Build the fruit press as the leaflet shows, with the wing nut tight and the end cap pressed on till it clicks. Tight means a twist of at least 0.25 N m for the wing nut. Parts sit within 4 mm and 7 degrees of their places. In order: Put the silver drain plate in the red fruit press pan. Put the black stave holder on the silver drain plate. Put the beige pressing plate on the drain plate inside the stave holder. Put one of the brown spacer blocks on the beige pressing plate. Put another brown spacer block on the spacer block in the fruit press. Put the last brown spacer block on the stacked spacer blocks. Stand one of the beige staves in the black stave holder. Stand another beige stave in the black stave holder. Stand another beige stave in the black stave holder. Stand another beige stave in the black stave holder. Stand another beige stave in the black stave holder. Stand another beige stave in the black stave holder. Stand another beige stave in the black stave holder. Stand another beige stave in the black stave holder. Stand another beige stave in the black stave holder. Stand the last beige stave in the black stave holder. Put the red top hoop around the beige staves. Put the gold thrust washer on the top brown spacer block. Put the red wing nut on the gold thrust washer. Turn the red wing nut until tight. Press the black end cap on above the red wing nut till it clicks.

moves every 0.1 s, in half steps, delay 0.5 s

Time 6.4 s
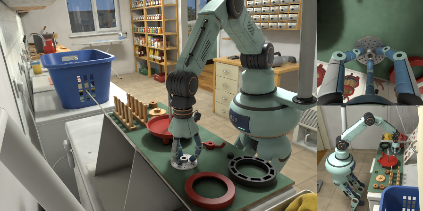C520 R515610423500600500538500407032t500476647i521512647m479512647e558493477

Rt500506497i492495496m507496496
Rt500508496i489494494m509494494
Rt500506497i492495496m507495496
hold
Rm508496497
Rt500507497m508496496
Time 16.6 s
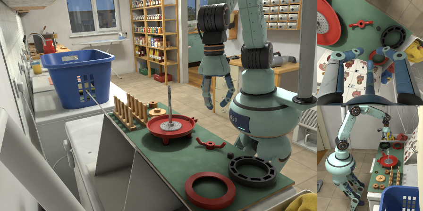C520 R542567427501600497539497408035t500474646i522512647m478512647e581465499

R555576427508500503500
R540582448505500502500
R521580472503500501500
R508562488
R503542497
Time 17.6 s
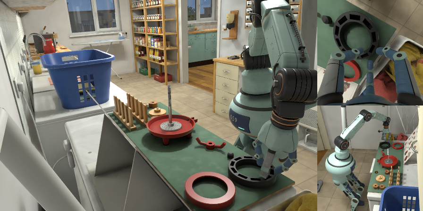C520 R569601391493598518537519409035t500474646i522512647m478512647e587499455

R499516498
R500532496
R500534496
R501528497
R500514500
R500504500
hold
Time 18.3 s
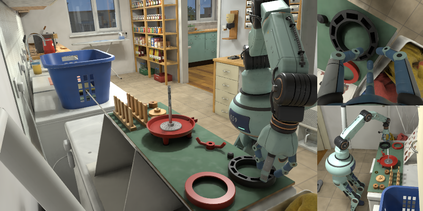C520 R569604390493598517537519409035t500474646i522512647m478512647e587500454

hold
Rt500504500i496498500m504498500
hold
Rt500504500i496498500m504498500
Rt500504500i496498500m504497500
Rt500504500i496497500m504497500
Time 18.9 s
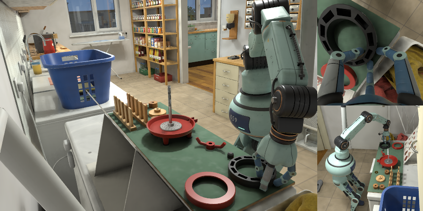C520 R569610390493598517537519409035t500474646i522512647m478512647e587504452

Rt500502500i497498499m503498499
R500496500t500506497i492495495m509495495
R499472503t500511495i486492492m515491492
R496440506t500513493i486491492m515490491
R485414521t500516493i489490494m511490494
R470402540i494489495m505491496
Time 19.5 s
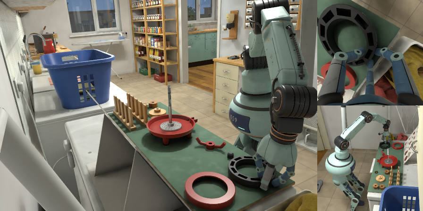C520 R569610390493598517537519409025t500478647i517510647m483510647e587504452

R452404559t500515494i496488496m503491497
R439420574m502490497
R430428579
R429434582500500500500i497487496m501489497
R431434583
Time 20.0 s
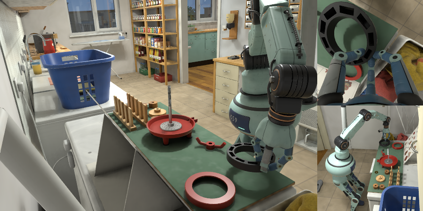C520 R567596393493598517537518409016t500478647i509510644m492509644e586497457

R435432586t500516492i499487496m500490497
R433432586
R428432586t500517492m499490498
R427432587
R427436587i500487496m497490498
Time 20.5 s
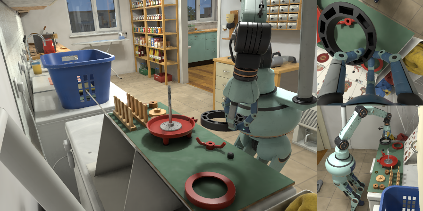C520 R550575414493599516538517409015t500477647i509509644m492508644e581478476

R428438586500500500500
R430448583
R434490579
R442540570
R465590542
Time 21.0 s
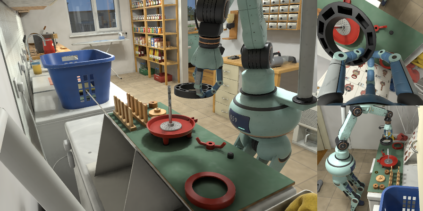C520 R531556437494599516538517409016t500477647i510508644m491507644e580467495

R488620513
R499628503
R501626502
R501612502498500501500
R504592499
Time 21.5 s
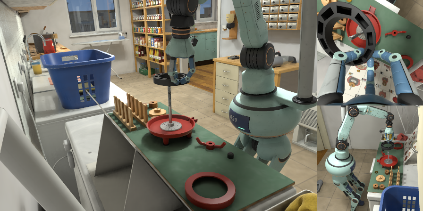C520 R514555458494599515538516409016t500477647i510508644m490507644e578464506

R504570499
R501542497
R500520500
hold
hold
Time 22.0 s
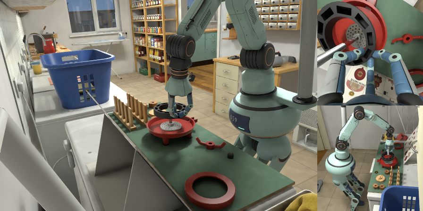C520 R513588459494599515538516409016t500477647i510508644m490507644e568472498

hold
hold
hold
hold
R499502498502498499500
R500504496504496499500
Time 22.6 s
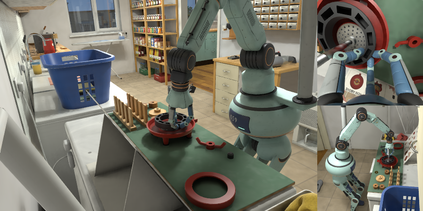C520 R513596459494599514538516409016t500477647i510508644m490507644e564476495

R500506494503494497500
R498506494503494497500
R499510498
R499512498
R499510498
R500506500
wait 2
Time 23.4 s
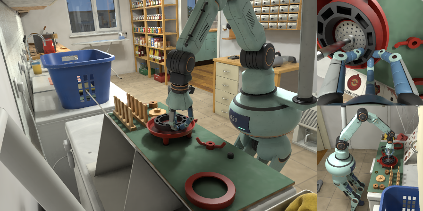C520 R513597458495599516541516410016t500477647i510508644m490507644e562477493

hold
R500500500t500509496i499496498m500496499
Rt500501500i499500500m501500500
Rt500498500i502501500m498501500
Rt500496500i504502500m496502500
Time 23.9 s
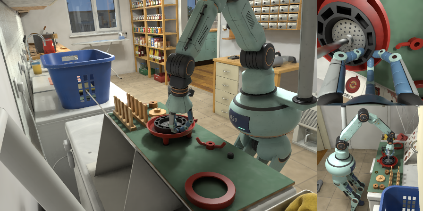C520 R513600458495599516542517411016t500477647i510508644m490507644e561479492

Ri504501500
hold
Rt500502500i505502502m495502502
Ri506502502m494502503
R502484499m494502502
R502456499i504501501m495502502
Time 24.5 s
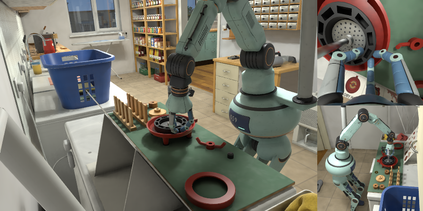C520 R513600458495599516542517411022t500474647i513510644m488509644e561479492

R519444516t500501499
R554456545m498501500
R581468569497498499500m499500500
R590478583495498498500
R577482599495500498500
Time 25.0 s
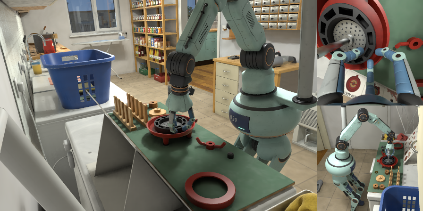C520 R513597458495599516542517411030t500475647i519512646m481511646e562478492

R546484613494500496500
R501486618494500496500
R454488613494500496500
R422490602495500498500
R406490595495500498500
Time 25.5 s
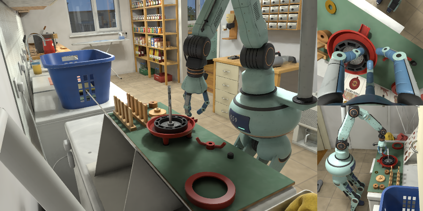C520 R531587474495599513543514411033t500476646i521512646m479512647e576465506

R404490594497498497500
R402490594497498499500
R403502592496500500500
R406524589496500500500
R423550571496500500500
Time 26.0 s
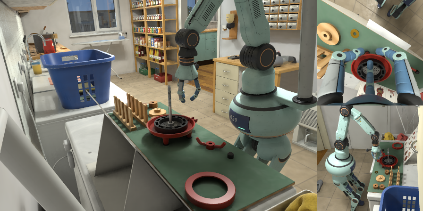C520 R523584503498600506543506410033t500476646i521512646m479512647e583459520

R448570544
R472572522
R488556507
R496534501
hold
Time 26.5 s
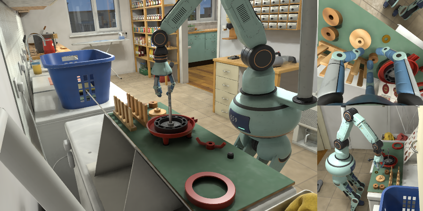C520 R498586527501600501544500410033t500476646i521512646m479512647e566466526

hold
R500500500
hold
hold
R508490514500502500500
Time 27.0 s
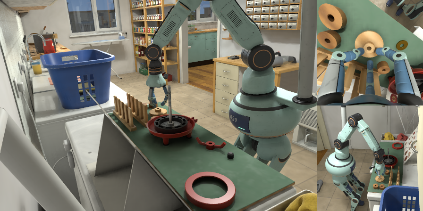C520 R493600531500600500544500410033t500476646i521512646m479512647e553474528

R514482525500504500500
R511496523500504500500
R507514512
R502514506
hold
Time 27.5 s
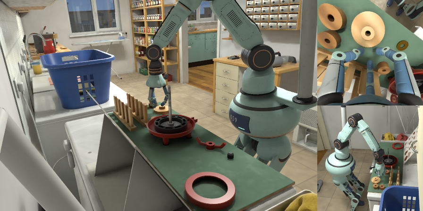C520 R493600532500600500544500410033t500476646i521512646m479512647e553474528

hold
hold
hold
R510488515500498500500
R519480531500496500500
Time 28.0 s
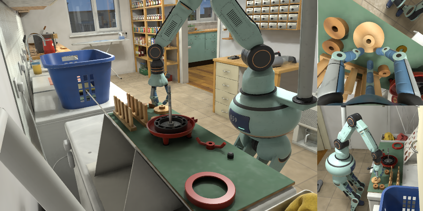C520 R495600536500600500542500409033t500476646i521512646m479512647e554473530

R518496529500496500500
R512518521500496500500
R504518509
hold
hold
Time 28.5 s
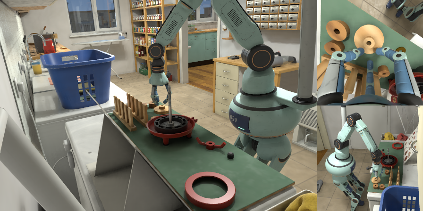C520 R496598538500600500543500410033t500476646i521512646m479512647e555473530

hold
hold
R497514499t500495500i505503500m495503500
R497528499
R498532501
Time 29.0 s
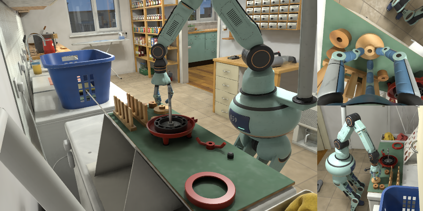C520 R499600542500600500545500410033t500476646i521512646m479512647e555472532

R501526502t500498500
R501514502
R500504500
hold
hold
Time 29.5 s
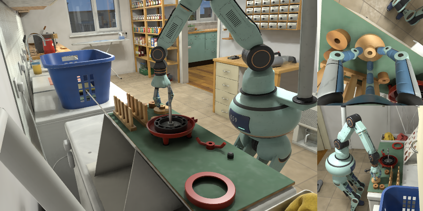C520 R498604542500600500545500410041t500471646i525514647m475514647e553474532

Rt500504500i496497500m504498500
hold
Rt500504500i496497500m504498500
Rt500504500i496498500m504497500
Rt500504500i496498500m504497500
Rt500504500i496498500m504497500
Rt500504500i496498500m505498500
